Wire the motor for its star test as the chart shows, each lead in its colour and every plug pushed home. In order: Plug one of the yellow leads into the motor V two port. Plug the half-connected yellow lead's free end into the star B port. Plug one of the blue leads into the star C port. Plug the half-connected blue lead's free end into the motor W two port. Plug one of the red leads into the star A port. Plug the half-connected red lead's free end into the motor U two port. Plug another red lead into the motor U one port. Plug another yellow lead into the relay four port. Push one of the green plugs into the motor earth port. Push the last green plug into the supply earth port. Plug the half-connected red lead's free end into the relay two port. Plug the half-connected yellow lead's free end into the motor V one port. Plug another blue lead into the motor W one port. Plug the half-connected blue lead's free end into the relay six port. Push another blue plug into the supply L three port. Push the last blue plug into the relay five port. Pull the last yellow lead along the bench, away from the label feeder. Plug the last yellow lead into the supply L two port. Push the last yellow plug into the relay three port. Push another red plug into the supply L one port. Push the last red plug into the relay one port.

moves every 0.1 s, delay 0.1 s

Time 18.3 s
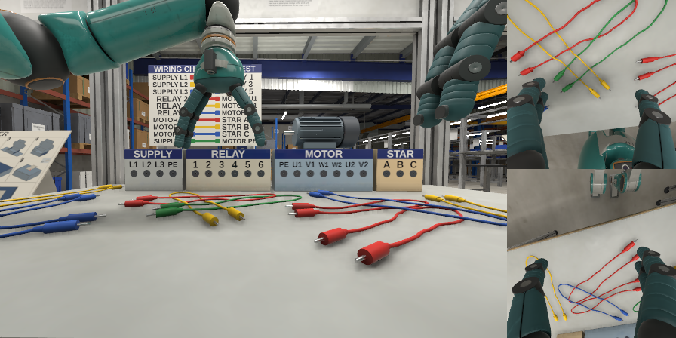C501 R550488278500600500402500522126t500425646i512574647m488574647e616461267 L482487331500600501597500478126t500575645i512426647m488426647e415459316 E513502

hold
E491509
E471529
E452549
E448554
E463538
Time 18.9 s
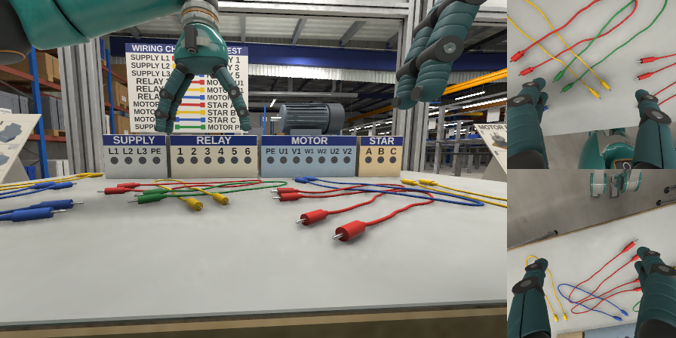C507 R545486282500600500401500513126t500425646i512574647m488574647e611459278 L472485329500600501599500487126t500575645i512426647m488426647e407457308 E507507

hold
hold
hold
hold
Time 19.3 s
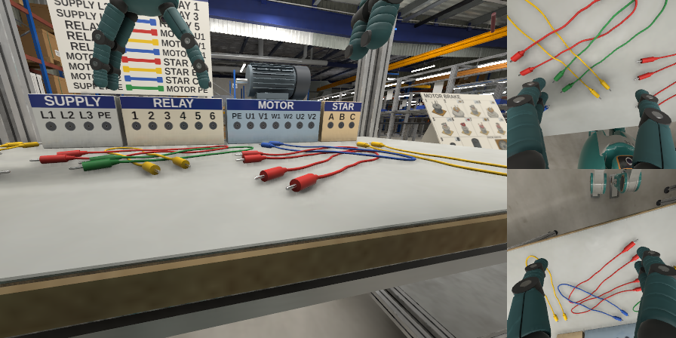C514 R538483288500600500400500500126t500425646i512574647m488574647e604456292 L459482325500600501600500500126t500575645i512426647m488426647e398454296 E500515

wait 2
R500499500 L500499500
R500494500e500494499 L500494500e501498500
R500486499501500500500e500486497 L500485499501500500500e503491500
R500478499e500479496 L500476499e503484498
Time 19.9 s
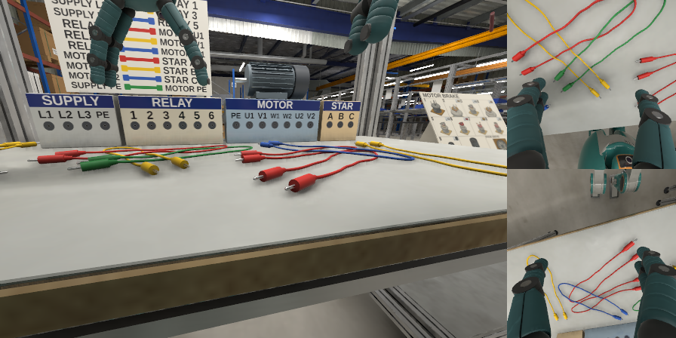C514 R538482288500600500400500500126t500425646i512574647m488574647e604456292 L459481324500600501600500500126t500575645i512426647m488426647e398454295 E500515

R500472499501500500500e499475495 L500471499501500500500e504479497
R500473500e500474494 L500473500e503477496
R500477500e501476493 L500477500e502478495
R500481500500500500500e501478493 L500481499e502479494
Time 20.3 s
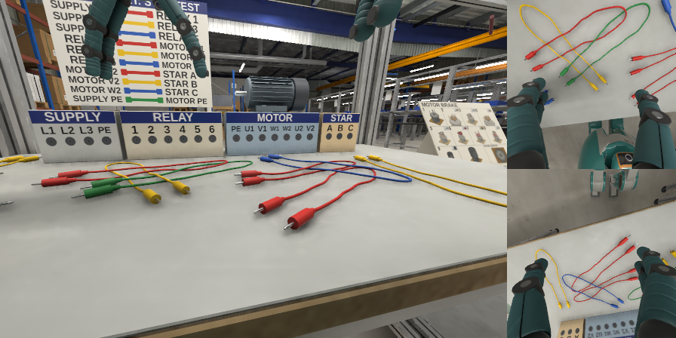C514 R538480286500600501400500500126t500425646i512574647m488574647e604456288 L459479323500600503600500500126t500575645i512426647m488426647e399456293 E500515

R500480500e501478492 L500480499e501477493
R500481500e501479491 L500481500e502478493
R500483500e501480490 L500483500e502479492
R500486501e501480489 L500486501e502480491
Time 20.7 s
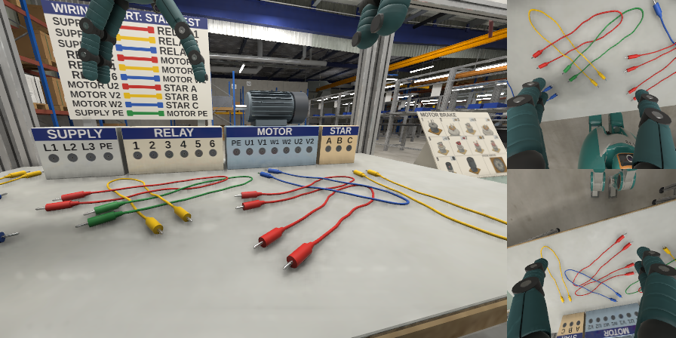C514 R538482285500600501400500500126t500425646i512574647m488574647e604457284 L459481321500600502600500500126t500575645i512426647m488426647e400457289 E500515

R500493501499500500500e502486488 L500495502499500500500e502485491
R500501501498500500500 L500504502
L500504501499500500500
L500504500
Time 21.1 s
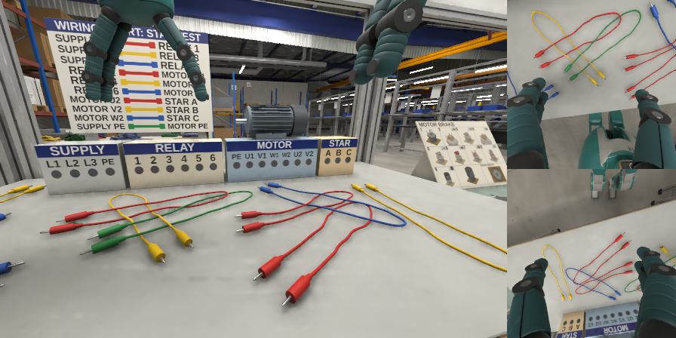C514 R538489284500600499400500500126t500425646i512574647m488574647e605459279 L459488321500600501600500500126t500575645i512426647m488426647e401459285 E500515

hold
hold
hold
L501499500500500499500
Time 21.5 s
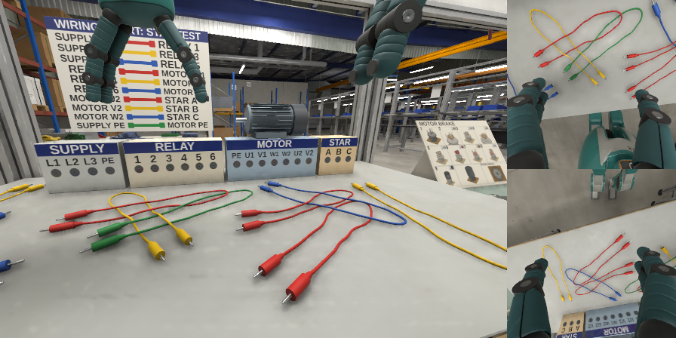C514 R538488284500600499400500500126t500425646i512574647m488574647e605460279 L459487321500600501600500500126t500575645i512426647m488426647e401459285 E500515

L503500500500501498500
L505501499500502496500
L507501497500503494500e496500498
L509501497499504493500e495498497
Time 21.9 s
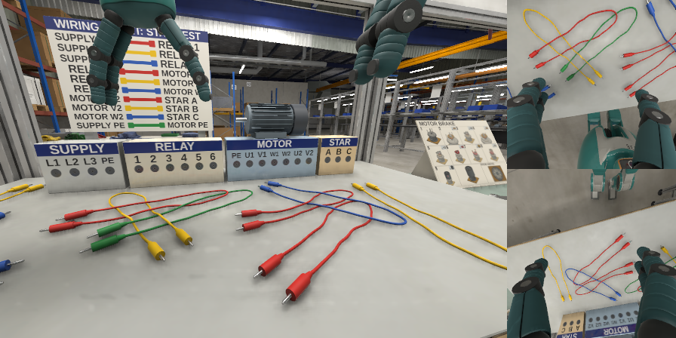C514 R538488284500600499400500500126t500425646i512574647m488574647e605460279 L461488321504600500600496498126t500575645i512426647m488426647e401460285 E500515

L511501497499505491500e494499496
L514501496499505489500e493501496
L516501494499506487500e491502495
L518500493499506485500e491503495
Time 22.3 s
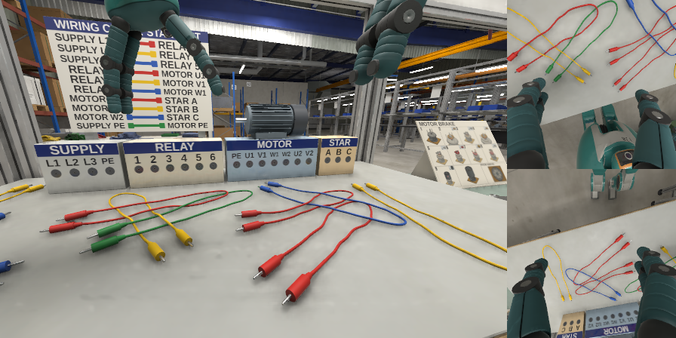C514 R538488284500600499400500500126t500425646i512574647m488574647e605460279 L466489319518598498598482491126t500575645i512426647m488426647e398460284 E500515

L519496493499506483500e490502494
L521494493499506482500e489502493
L522492493499505480500e488503493
L522488493500504478500e487503492
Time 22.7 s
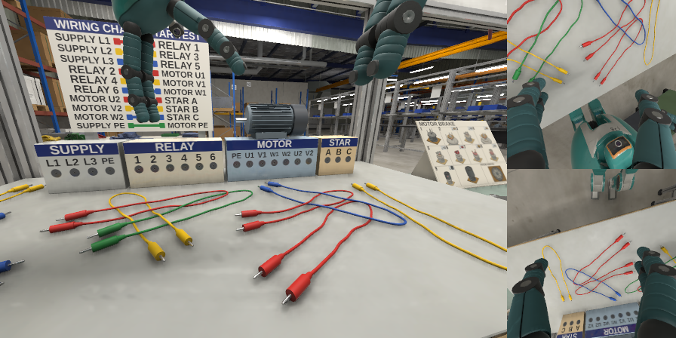C514 R538488284500600499400500500126t500425646i512574647m488574647e605460279 L476487316542591494589458482126t500575645i512426647m488426647e394461281 E500515

L522485493500503477500e487503491
L522480494501502476500e487502490
R500500500 L520477496501501475500e486502489
L517474499501499474500e485503488
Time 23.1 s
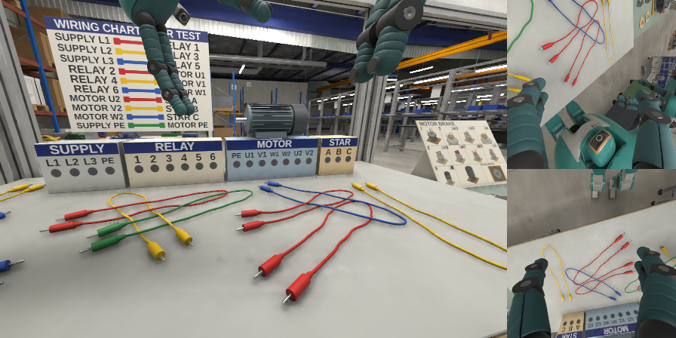C514 R538488284500600500400500500126t500425646i512574647m488574647e605459279 L486479313569572493569431478126t500575645i512426647m488426647e389461277 E500515

L514470503502496474500e485502487
L510467507502493473500e485502486
L506466511502490473500e485502486
L500466516502487475500e485502485
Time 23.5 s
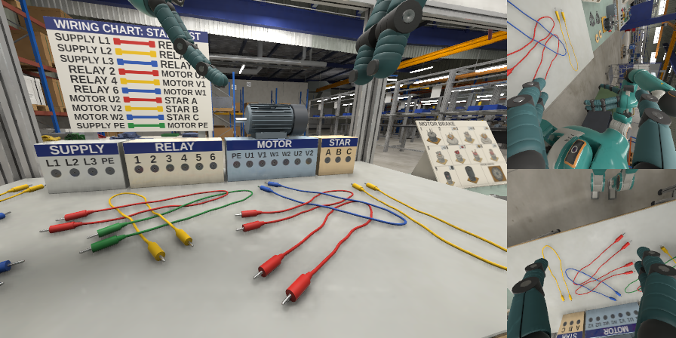C514 R538488284500600499400500500126t500425646i512574647m488574647e605460279 L492465315592540500539410479126t500575645i512426647m488426647e383462272 E500515

L493467522502485476500e486502485
L486467527502481477500e486500484
L478473532501478479500e485502483
L471478534500476481500e487499483
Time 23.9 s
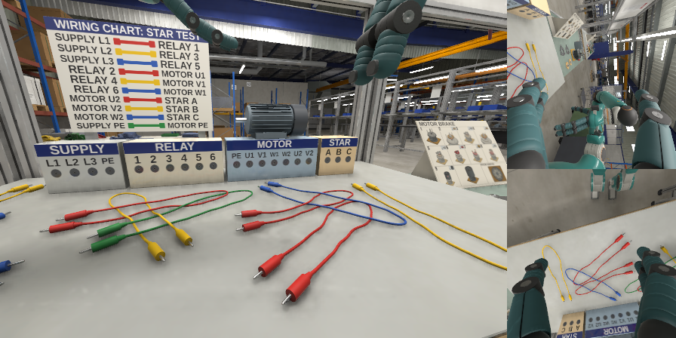C514 R538488284500600499400500500126t500425646i512574647m488574647e605460279 L489451325597507524511402483126t500575645i512426647m488426647e377462266 E500515

L471485531496475483500e489499485
L475495526490476484500
L478506523486477485500e494503492
L475514520484477488500e496502493
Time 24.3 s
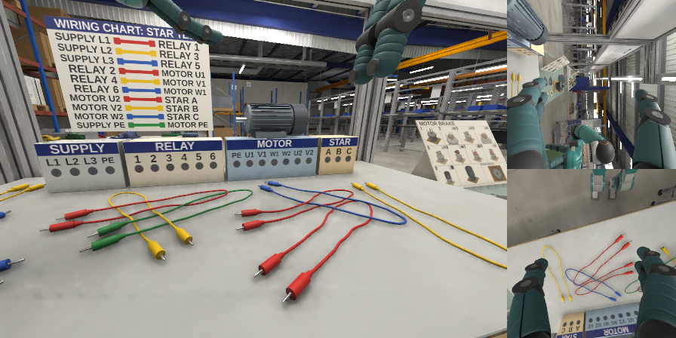C514 R538488284500600499400500500126t500425646i512574647m488574647e605460279 L477445338582488556491401492126t500575645i512426647m488426647e372462260 E500515

L472528518482476491500e495503493
L469538514480476494500e495503493
L466545509478476498500e496501493
L467549502477477500500e495501493
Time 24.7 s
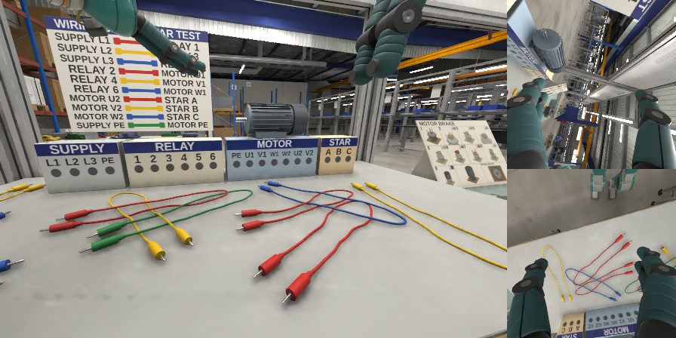C514 R538488284500600499400500500126t500425646i512574647m488574647e605460279 L464458346556499583478403514126t500575645i512426647m488426647e370463256 E500515

L482538498475484490500
L503513500474491474500e506500509
L517499502474494464500e510499515
L506503503474489467500
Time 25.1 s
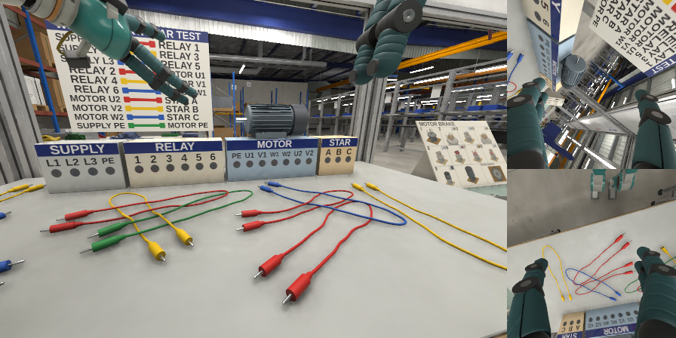C514 R538488284500600500400500500126t500425646i512574647m488574647e605460279 L459471346542521588451423541126t500575645i512426647m488426647e370464256 E500515

L478520502472482478500
L459530497471478486500
L456534489471478491500e493497489
L460534482472478493500
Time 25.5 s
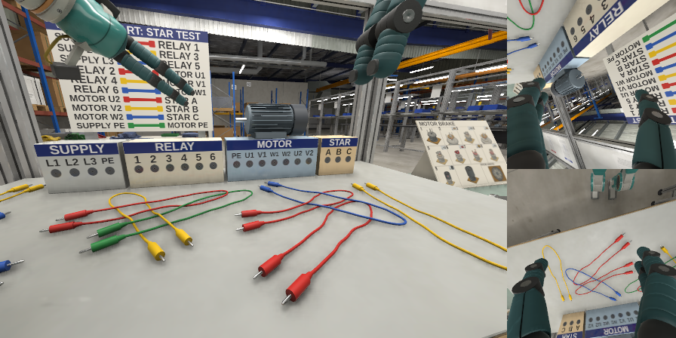C514 R538488284500600500400500500126t500425646i512574647m488574647e605460279 L448480346528545585420462547126t500575645i512426647m488426647e370462257 E500515

L465532477473480494500
L469527474475482495500
L473524471476483496500e497497493
L477520470478485497500e497500494
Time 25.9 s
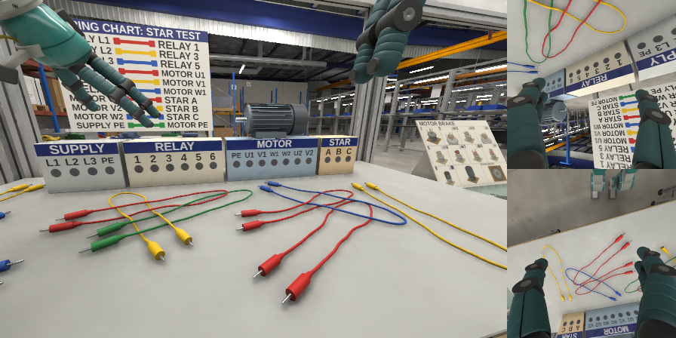C514 R538488284500600500400500500126t500425646i512574647m488574647e605460279 L433494335511573568406486531126t500575645i512426647m488426647e368460252 E500515

L481516470479486497500e497498494
L483513470480488498500e498496495
L486509471483490499500e498497495
L489508473485491499500e498500496
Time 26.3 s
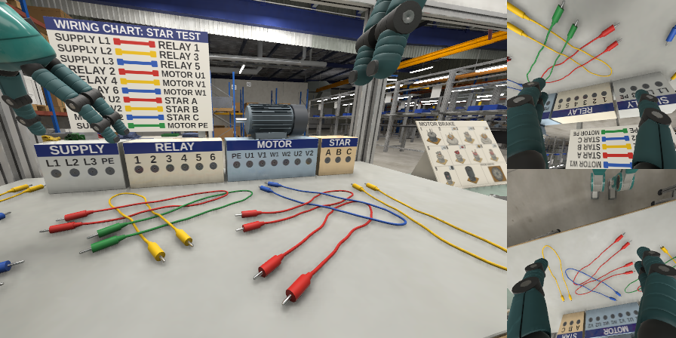C514 R537488284500600499400500500126t500425646i512574647m488574647e605460279 L425501321504589545401497514126t500575645i512426647m488426647e366459249 E500515

L490505476487492499500
L492503480488493500500
L494503482490495500500
L496502486492496500500
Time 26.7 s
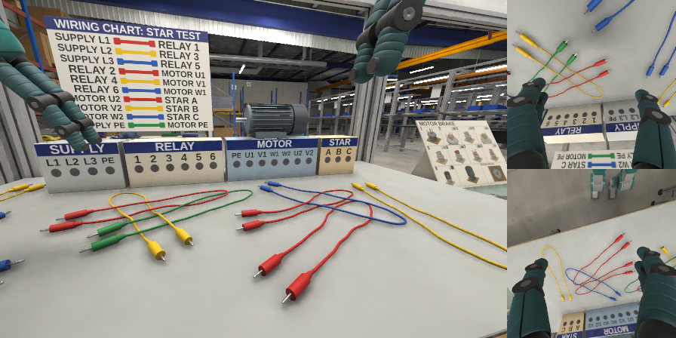C514 R538488284500600500400500500126t500425646i512574647m488574647e605460279 L421503311500596528400500503126t500575645i512426647m488426647e365458247 E500515

L497501490494497500500
L498500494
L499500497
L500500499499500500500
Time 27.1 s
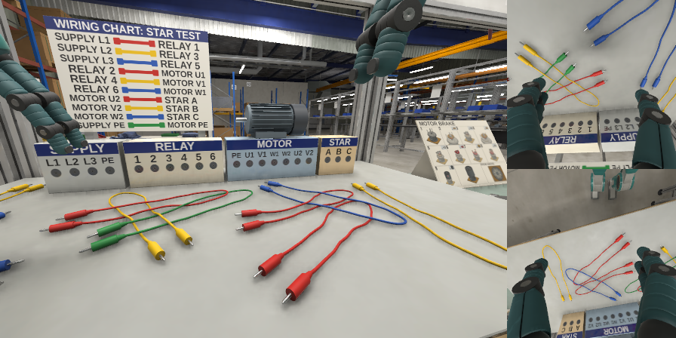C514 R538488284500600499400500500126t500425646i512574647m488574647e605460279 L420504307500598521400500500126t500575645i512426647m488426647e365458246 E500515

hold
hold
R511504507502500500500t500505500i500495500m500495500e513495489
R523509514504500500500t500512500i500488500m500488500e527488475
